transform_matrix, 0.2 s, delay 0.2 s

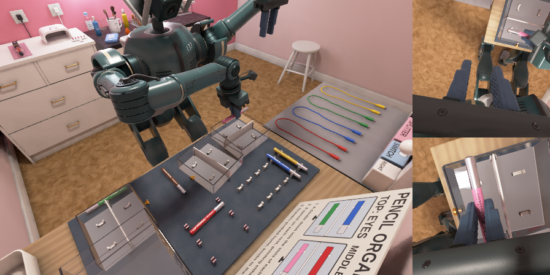R 348 88 103, 1 26 -97, 100 -3 1, 11. L 323 235 355, 0 0 -100, 0 -100 0, 28. Base. Camera 761 -393 599, -56 45 -70, 65 76 -3
right matrix: 0.023 1.000 0.013 0.348 0.965 -0.025 0.261 0.088 0.261 0.007 -0.965 0.103; gripper: 0.011
left matrix: 1.000 0.001 -0.001 0.323 0.001 -1.000 -0.004 0.235 -0.001 0.004 -1.000 0.355; gripper: 0.028
base: 0.000 0.000 0.000

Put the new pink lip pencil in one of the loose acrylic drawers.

right matrix: -0.008 1.000 0.003 0.341 0.966 0.007 0.260 0.090 0.260 0.005 -0.966 0.103; gripper: 0.000
